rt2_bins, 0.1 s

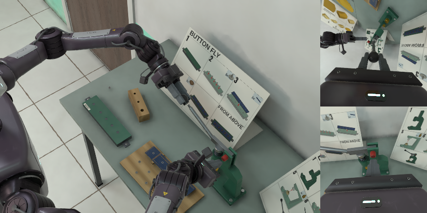R 635 -240 203, 81 14 -57, 17 -99 0, 0. L 645 -4 264, 17 -92 -36, 82 33 -47, 29. Base. Camera 165 -725 1388, 28 52 -80, 88 -47 0

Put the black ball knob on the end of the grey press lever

0 129 128 128 128 128 128 254 128 126 127 128 128 128 255 128 128 128
